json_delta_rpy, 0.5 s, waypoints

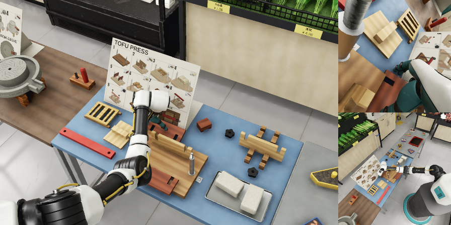R 533 -521 32, -4 -31 -95, 74 62 -24, 90, tips 15 -6 124, 24 100 126, 7 99 125, -10 40 66, -21 39 60. Base. Camera -405 -348 1228, 63 -16 -76, -30 -95 -4

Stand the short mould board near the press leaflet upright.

{"arm": {"position": {"x": -8.5, "y": -9.7, "z": 0.2}, "thumb": {"thumb_x": 0.0, "thumb_y": -0.1, "thumb_z": 0.0}, "index": {"index_x": -0.1, "index_y": -1.0, "index_z": 0.9}, "middle": {"middle_x": 0.0, "middle_y": -0.1, "middle_z": 0.0}, "ring": {"ring_x": 0.0, "ring_y": 0.1, "ring_z": 0.0}, "little": {"little_x": 0.2, "little_y": -0.1, "little_z": 0.0}}, "base": {"forward": 0.7, "left": 0.3, "turn_left": -0.1}}
